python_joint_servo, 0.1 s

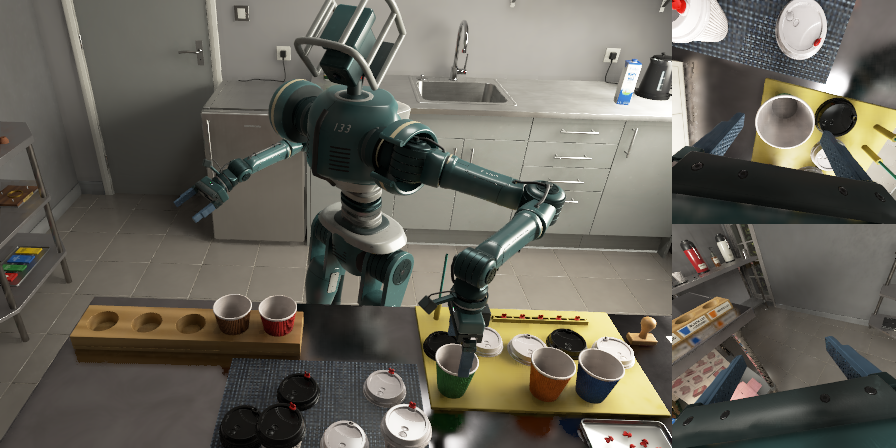R joints -48 33 20 132 13 -21 26, 363 -370 85, 93 0 -38, 0 -100 0, 110. L joints 103 116 -106 111 -97 88 -46, 232 559 126, 0 0 -100, -67 -74 0, 105. Torso joints 504. Base. Camera 952 975 898, -57 -64 -52, -76 66 3
right.servo_j([-0.835, 0.577, 0.347, 2.307, 0.223, -0.375, 0.449])
right.gripper.move(0.110)
left.servo_j([1.796, 2.025, -1.852, 1.931, -1.691, 1.535, -0.810])
left.gripper.move(0.105)
torso.move(0.504)
base.move(0.000, 0.000, 0.000)

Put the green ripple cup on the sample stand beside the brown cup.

right.servo_j([-0.834, 0.577, 0.346, 2.306, 0.222, -0.374, 0.449])
left.servo_j([1.775, 2.025, -1.906, 1.926, -1.709, 1.464, -0.807])
